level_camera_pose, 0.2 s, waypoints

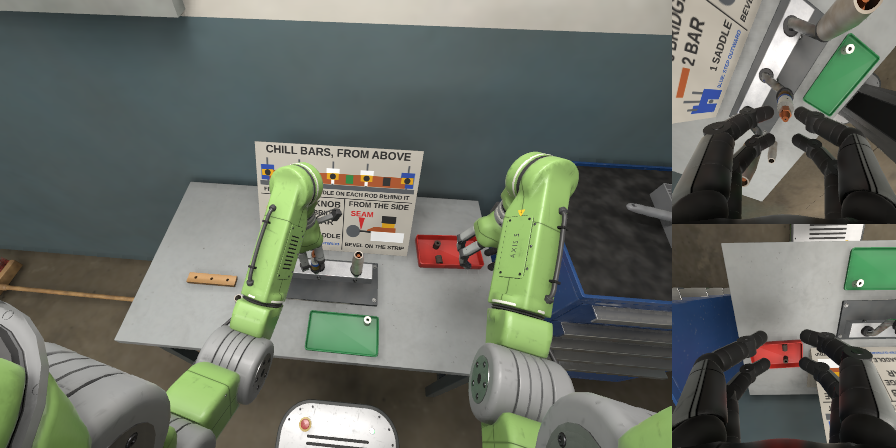R 319 609 333, 0 100 0, -100 0 8, 35, tips 18 -26 146, 18 26 146, -18 26 146, -18 -25 146. L -71 666 372, 0 100 0, 41 0 -91, 22, tips 18 19 146, 18 -19 146, -18 -18 147, -18 18 146. Base. Head 5 55. Camera 1650, 0 82 57, 100 0 0
R580652333500600500400500508035t500500500i500500500m500500500r500500500 L482667343500600500541500409022t500500500i500500500m500500500r500500500 B500500500 E500500

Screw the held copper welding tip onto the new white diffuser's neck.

R580652333500600500400500508036 L482667343500600500541500409015t500497500i500504499m500503499r500497499
